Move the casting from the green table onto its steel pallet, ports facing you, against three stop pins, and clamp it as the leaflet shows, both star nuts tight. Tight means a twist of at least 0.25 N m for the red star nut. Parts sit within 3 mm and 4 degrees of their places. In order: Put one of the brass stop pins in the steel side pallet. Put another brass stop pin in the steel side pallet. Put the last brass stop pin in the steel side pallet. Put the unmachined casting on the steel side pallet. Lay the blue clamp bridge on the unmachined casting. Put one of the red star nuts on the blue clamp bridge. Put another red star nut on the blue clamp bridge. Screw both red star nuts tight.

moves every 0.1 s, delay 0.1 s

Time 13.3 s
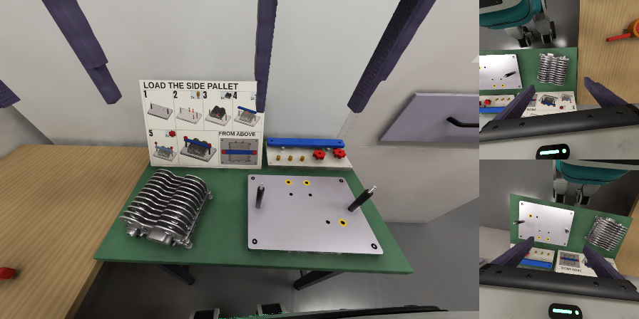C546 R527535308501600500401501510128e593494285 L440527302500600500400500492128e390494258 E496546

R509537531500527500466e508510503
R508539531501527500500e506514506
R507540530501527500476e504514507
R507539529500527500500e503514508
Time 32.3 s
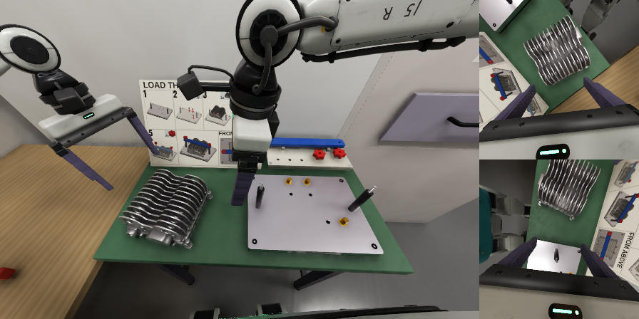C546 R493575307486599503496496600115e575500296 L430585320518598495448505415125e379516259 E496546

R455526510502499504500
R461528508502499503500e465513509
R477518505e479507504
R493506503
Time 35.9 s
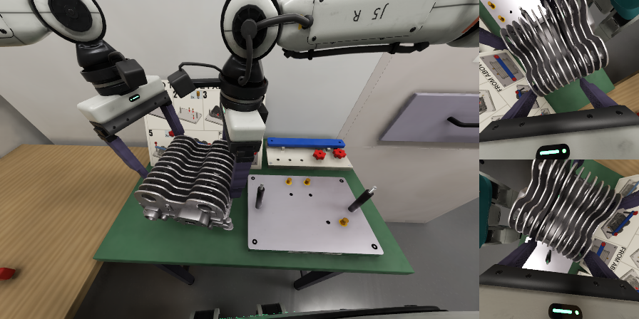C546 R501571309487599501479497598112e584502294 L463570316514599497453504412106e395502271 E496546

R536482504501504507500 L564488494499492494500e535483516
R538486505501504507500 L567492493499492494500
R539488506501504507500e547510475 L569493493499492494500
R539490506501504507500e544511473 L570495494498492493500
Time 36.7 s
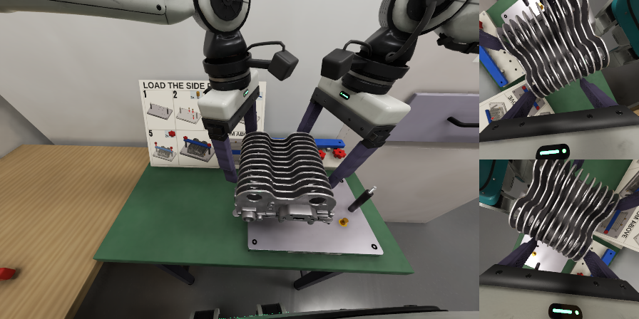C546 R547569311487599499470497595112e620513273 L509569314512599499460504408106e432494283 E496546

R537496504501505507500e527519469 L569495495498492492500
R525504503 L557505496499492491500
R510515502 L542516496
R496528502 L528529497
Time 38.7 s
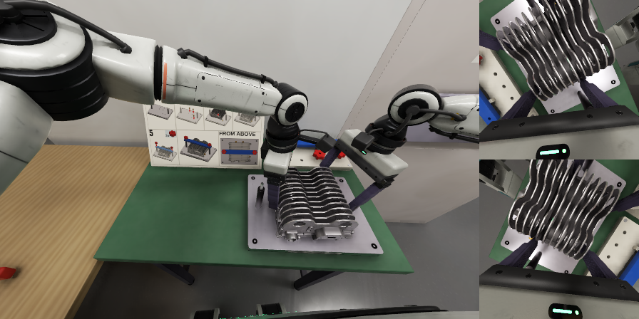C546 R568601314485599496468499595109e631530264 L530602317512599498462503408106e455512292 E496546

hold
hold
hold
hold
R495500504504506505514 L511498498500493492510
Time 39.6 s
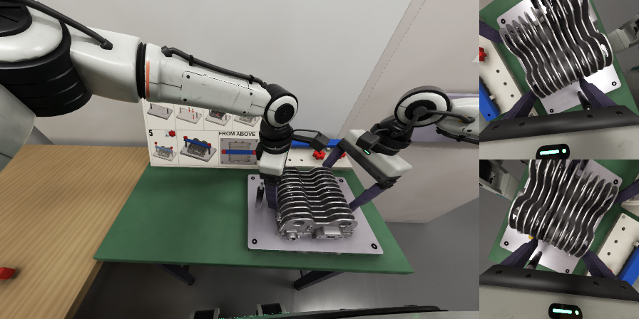C546 R570601315481598499472496596124e633531260 L528601316518598499466506406120e449511292 E496546

R500454502e500487496 L496455501e490477491
R498446500e498486501 L498447500e493477490
R498451504501501500486e496486505 L496451500499500500489e493480491
R498472524502504498500e490485517 L477466496499499502500e480482491
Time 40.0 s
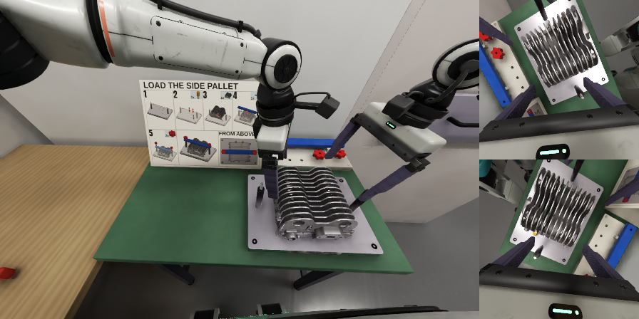C546 R569579316481598501474494596124e632525260 L526580317519598499468506406124e445501288 E496546

R497492545504507495471e483485528 L456481492500497503478e465482489
R496502555506509494500e479487532 L447490491499496504500e459484487
R497505558507509495474e477491532 L445494490499496505479
R499509558507508496500e477495530 L446496488499496505500
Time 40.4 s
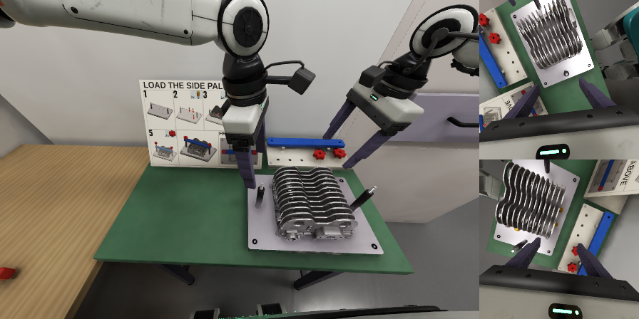C546 R568578338488599510485488598082e623519273 L505573313514599500472504404091e428494282 E496546

R498514557507508496487e475496529 L445497488499496505488
R498519555508509495500 L444498490499496505500
R499521552508508496488 L444499490499496505489
R499523552508508496500 L445498491499496505500
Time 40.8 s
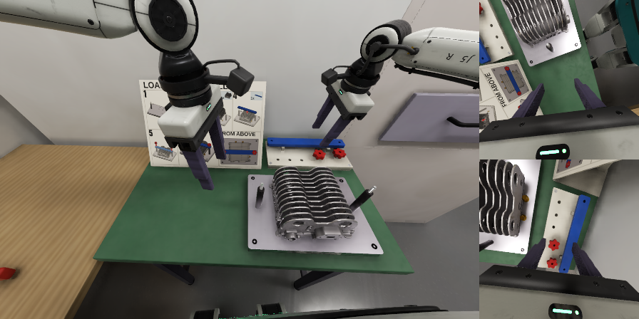C546 R567585362496598520497479598057e612519286 L481572308508600500478502402068e410492274 E496546

R499522549507508497500 L446497490499496506489e467500477
R499514530505504498500 L445497489499496506500e468500474
R501505510503501499500 L450496489500497505500e470503474
L470498492500498503500e483503484
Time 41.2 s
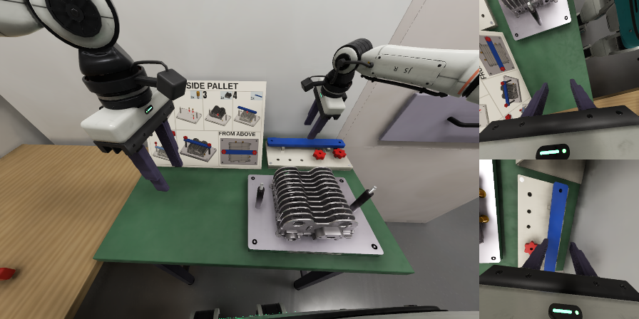C546 R567591376501596527503473596057e604522292 L458570303502600501484501401057e394493262 E496546

L490500497
hold
hold
R500524499
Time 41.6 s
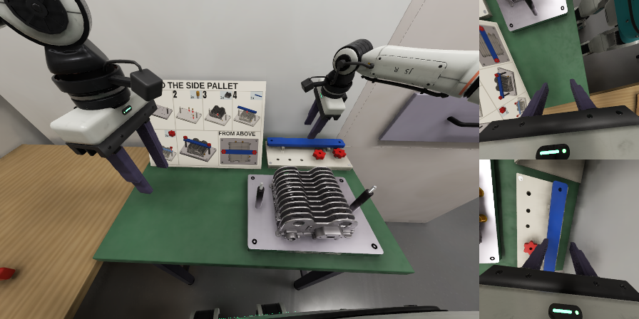C546 R567591376501596527503473596057e604522292 L455570302500600500485500401057e393493261 E496546

R501546499
R501541499
R500521499
R499508499
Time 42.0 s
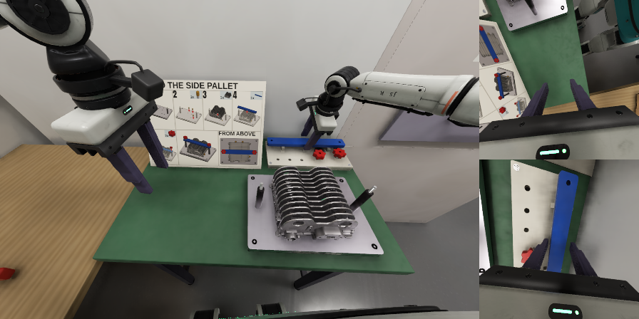C546 R567606375501596527503473596057e604528293 L455570302500600500485500401057e393493261 E496546

hold
hold
hold
R500500500500500500460
R500500500500500500460
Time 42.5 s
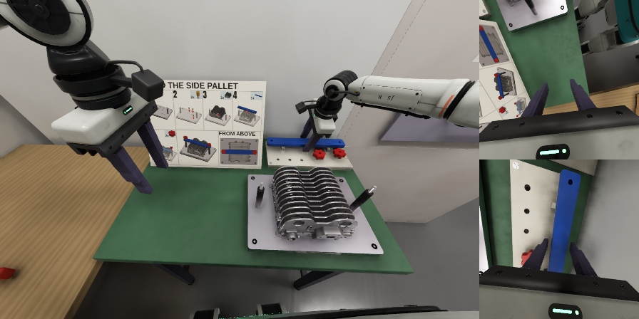C546 R567607376501596527503473596057e604529293 L455570302500600500485500401057e393493261 E496546

R500500500500500500460
R500500500500500500460
R500497499500500500490
R499480493500500500490
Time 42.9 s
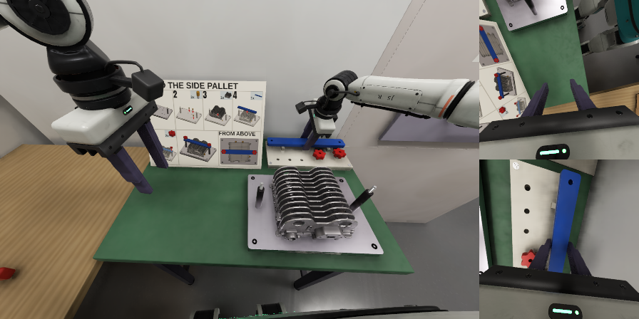C546 R567607375501596527503473596042e605529293 L455570302500600500485500401057e393493261 E496546

R496461485500500500490e509479490
R492455473
R489463462
R488467457
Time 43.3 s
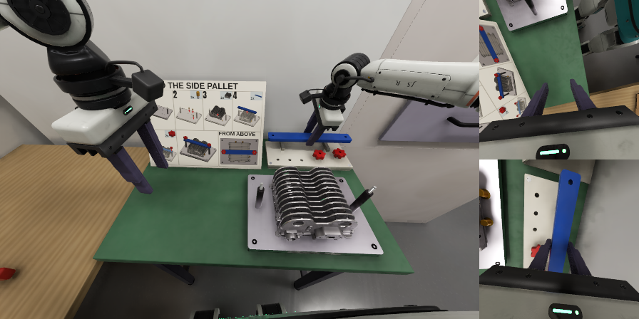C546 R565593366501596528503472596042e611520287 L455570302500600500485500401057e393493261 E496546

R487468455
R486471454
R486476453e511488483
R486486449e511490483
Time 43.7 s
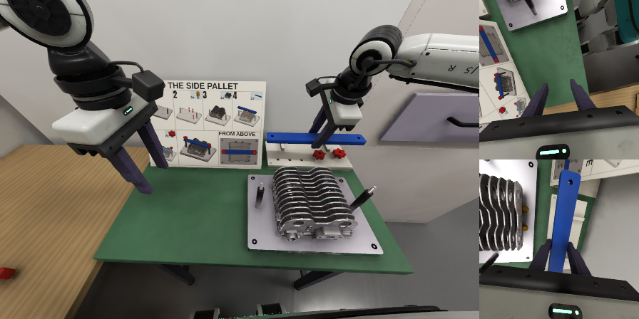C546 R559580346501596528503472596042e617515278 L455570302500600500485500401057e393493261 E496546

R485495446
R484497445
R485496446
R485496448
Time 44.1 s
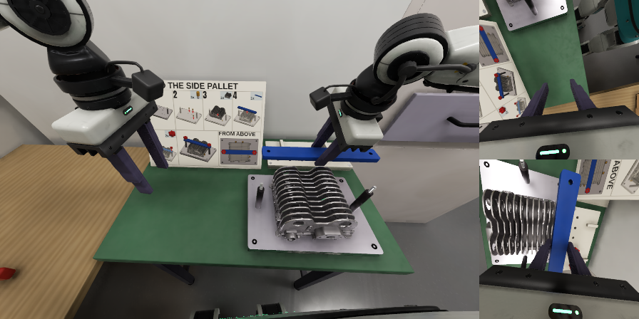C546 R553578322501596528503472596042e621513273 L455570302500600500485500401057e393493261 E496546

R486499452e500491495
R491504471
R497510491
R500508500
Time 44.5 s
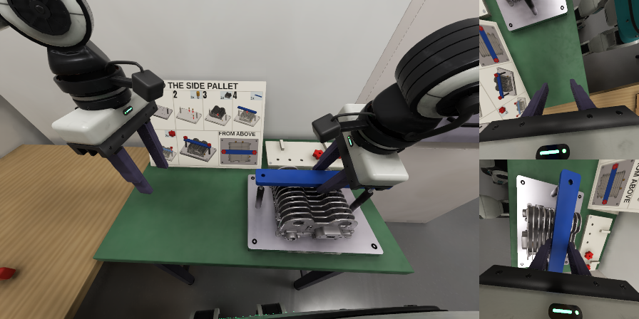C546 R548579307501596528503472596042e621512272 L455570302500600500485500401057e393493261 E496546

R500502500
hold
hold
hold
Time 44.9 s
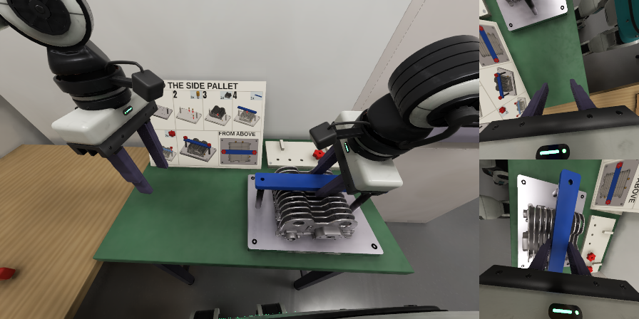C546 R548580306501596527503473596042e621512272 L455570302500600500485500401057e393493261 E496546

R501500499
R501503499
R500506499
R499505500
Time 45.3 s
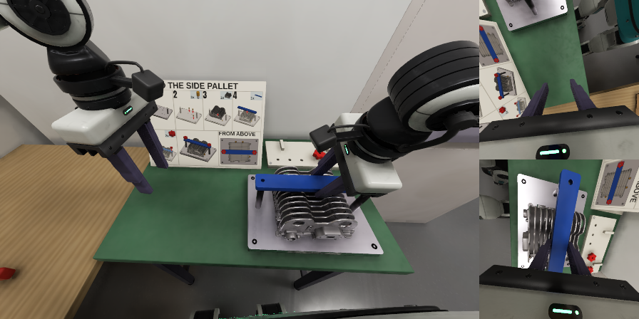C546 R549582306501596527503473596042e621513272 L455570302500600500485500401057e393493261 E496546

hold
hold
hold
R501505500
R501511500
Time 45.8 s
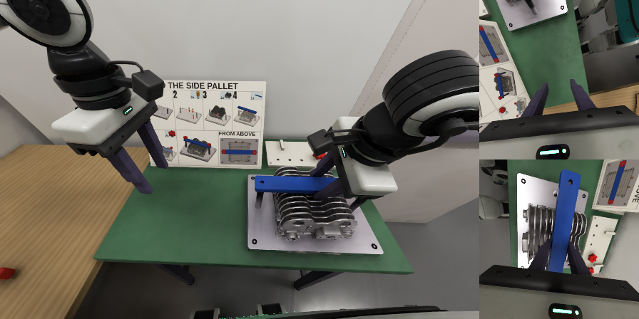C546 R548583306501596527503473596042e621514273 L455570302500600500485500401057e393493261 E496546

R500509499
R500505499500500500514
R500502499500500500507
hold
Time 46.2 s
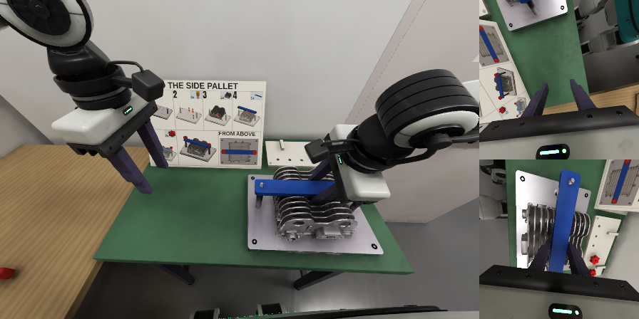C546 R549587306501596527503473596044e622515273 L455570302500600500485500401057e393493261 E496546

hold
hold
hold
hold
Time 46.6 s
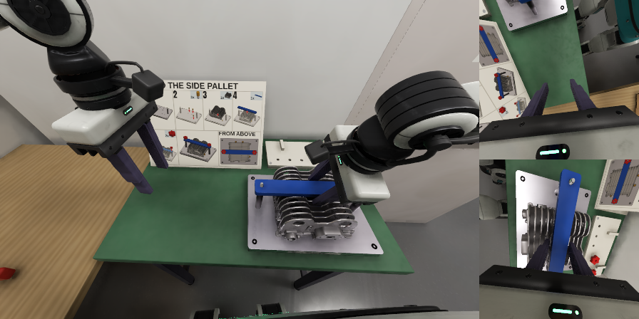C546 R549587306501596527503473596049e622515273 L455570302500600500485500401057e393493261 E496546

hold
R502479505500500500503
R506462512499499500505
R513473527496498500500e502494494
R521493542494498499503
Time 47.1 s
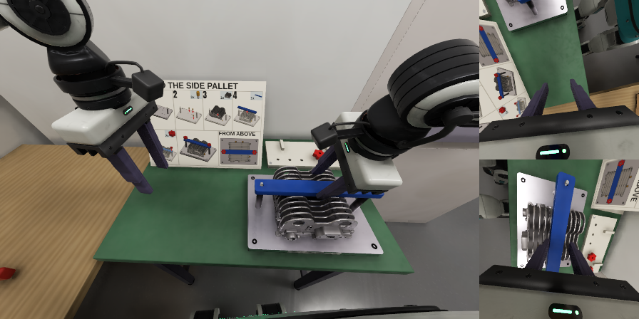C546 R550577310500597525502475597054e623513271 L455570303500600500485500401057e393493261 E496546

R526506547493497499500 L500501501
R527509546494497499500
R526511545494497499500
R524514546494497499503
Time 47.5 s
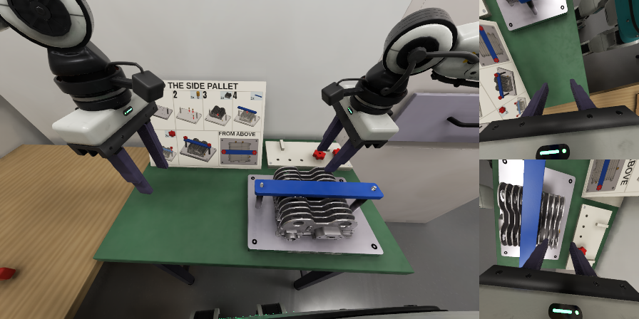C546 R562580330500599514498486599056e620516275 L455570302500600500485500401057e393493261 E496546

R522519545494497500500e484504520
R521524543494497500500
R523526542495497499500
R522526539495497499500
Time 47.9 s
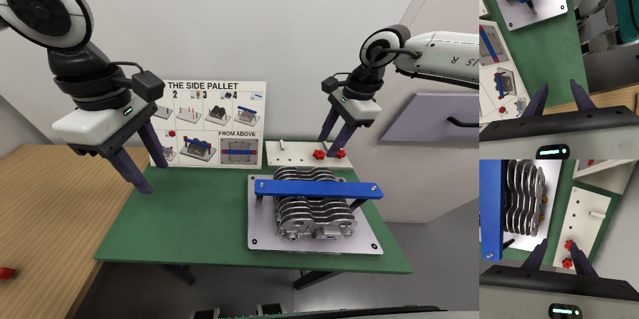C546 R571588349500600503493497600059e612520286 L455570302500600500485500401057e393493261 E496546

R514516524
R505506508500499500505
hold
hold
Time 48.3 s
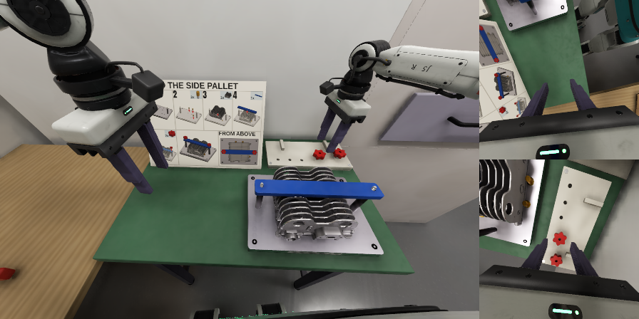C546 R576594358500600499491501600059e608522290 L455570302500600500485500401057e393493261 E496546

R500501501501501499497
R500500500
hold
R500500500500500500507
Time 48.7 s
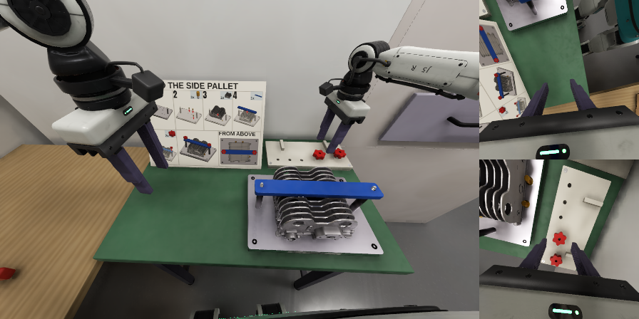C546 R576594358500600500491500600064e608522289 L455570302500600500485500401057e393493261 E496546

hold
hold
R499518500
R499534499
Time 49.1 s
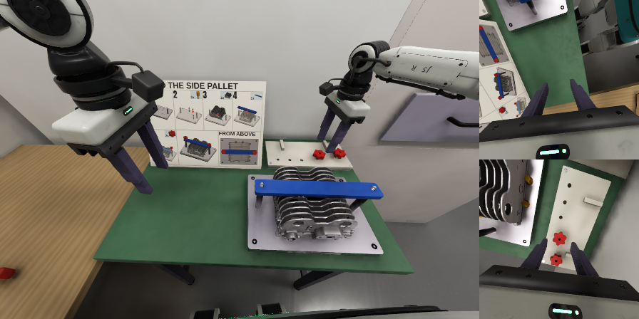C546 R576597358500600500491500600061e608524290 L455570302500600500485500401057e393493261 E496546

R500531499
R499518500500500500460
R499509500500500500460
R499503501500500500460
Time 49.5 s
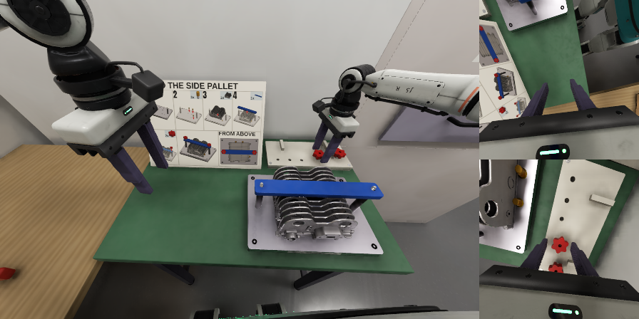C546 R576606358501600499491501600058e608527291 L455570302500600500485500401057e393493261 E496546

R500501501500500500460
R500500500500500500490
R500500500500500500490
R500500500500500500490
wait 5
R493481495
R485463488
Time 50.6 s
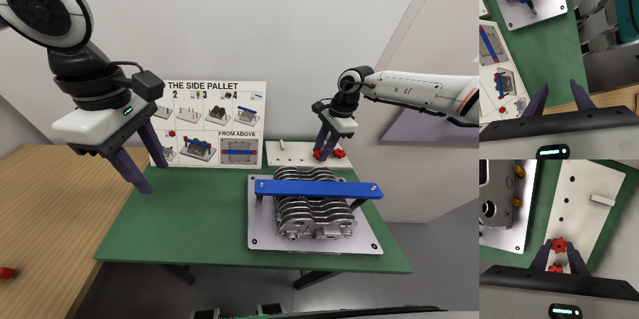C546 R575606357501600499491501600041e608526290 L455570302500600500485500401057e393493261 E496546

R476460481e503478492
R469467475
R466470473
R466471473
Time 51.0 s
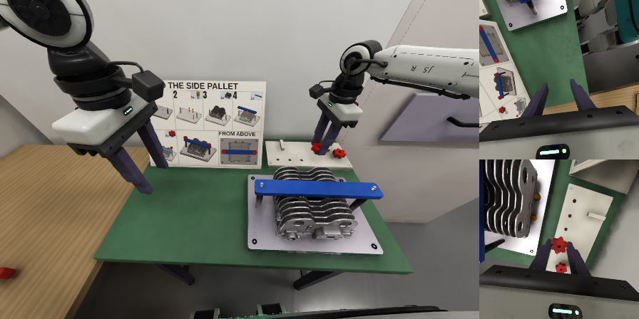C546 R564589348501600500491500600041e608518288 L455570302500600500485500401057e393493261 E496546

R467471472
R467471471
R464477470
R461485469e488485502
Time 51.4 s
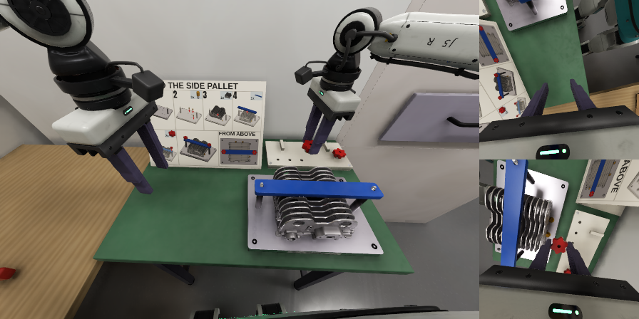C546 R549576336501600500491500600041e606511287 L455570302500600500485500401057e393493261 E496546

R461492468e486485503
R461496467
R460497468
R459498468
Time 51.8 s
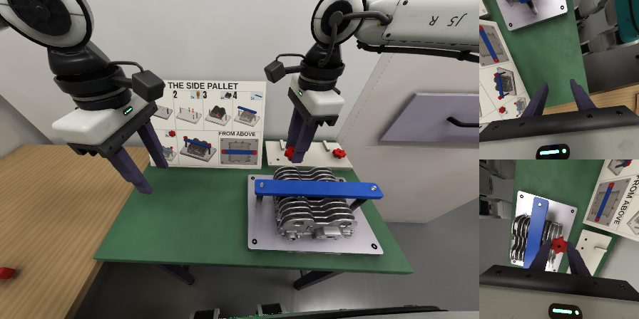C546 R531573321501600500491500600041e598505290 L455570302500600500485500401057e393493261 E496546

R459498467
R464500468
R478505481
R492510494
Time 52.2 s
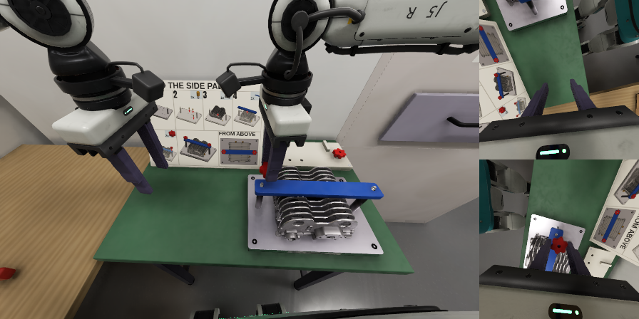C546 R516573308501600500491500600041e589502292 L455570302500600500485500401057e393493261 E496546

R500508500
R501503501
Re501497498
hold
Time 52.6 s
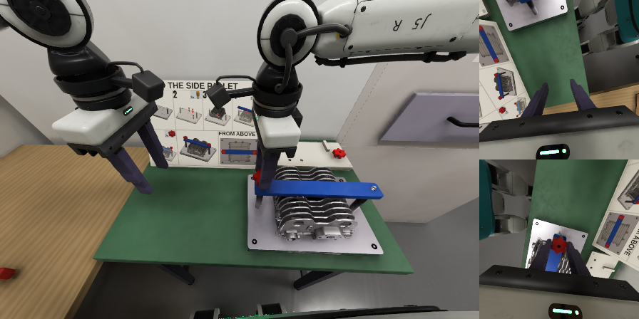C546 R514576307500600499491501600041e588503293 L455570302500600500485500401057e393493261 E496546

hold
R501504500
R501508500
R500506500
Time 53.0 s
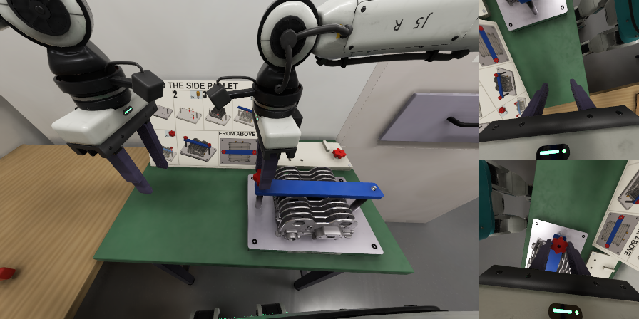C546 R515577307501600499491501600041e588503293 L455570302500600500485500401057e393493261 E496546

R500502500
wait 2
R500501500500500500514
R500501500500500500510
hold
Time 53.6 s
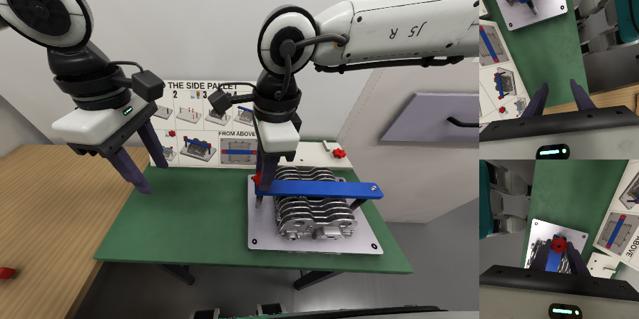C546 R515578307501600499491501600041e588503294 L455570302500600500485500401057e393493261 E496546

hold
hold
hold
R505492503500498500506
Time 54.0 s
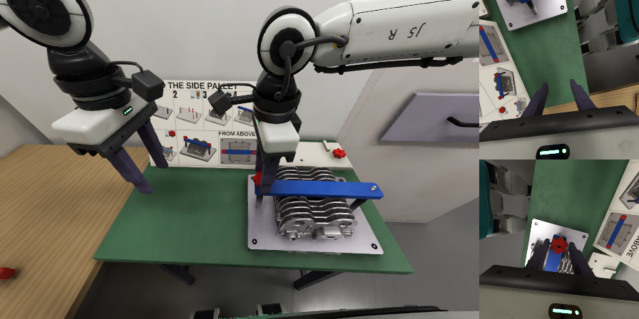C546 R515578307501600499491501600051e588503294 L455570302500600500485500401057e393493261 E496546

R513478508500495500500
R524478515500492500500
R536492523500488500500
R543504528500485500500 L509500501
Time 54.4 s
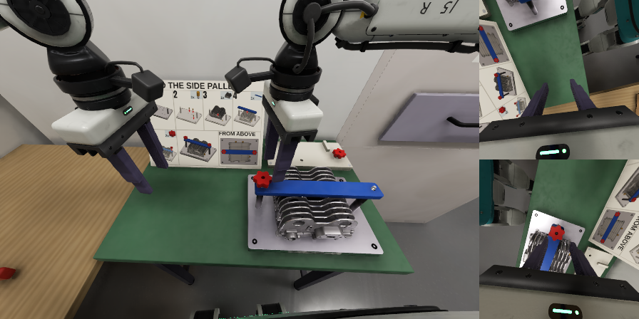C546 R525571314500600499479501598057e597505290 L455570302500600500485500401057e393493261 E496546

R545507529500485500500e528513489 L525499502
R545507529500485500500 L536497503
R544505529501484500500 L538496502
R544506529501484499505 L538497502500499500500
